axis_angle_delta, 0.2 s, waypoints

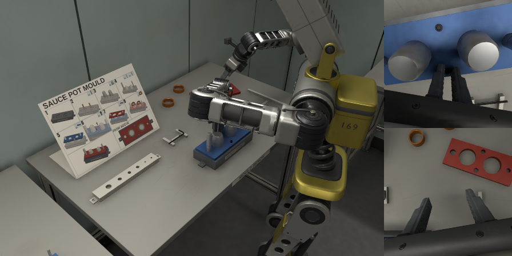R 419 -303 185, 46 -10 -88, -22 -98 0, 60. L 373 -58 67, 1 0 -100, 69 72 1, 13. Base. Camera 76 1055 944, 28 -75 -60, -94 -35 1

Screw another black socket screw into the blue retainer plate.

right position: 0.0 0.0 0.0; rotation: 0.55 0.12 0.83 0.6
left position: 0.1 0.0 0.1; rotation: -0.01 0.00 1.00 29.9
base: 0.0 0.0 0.0
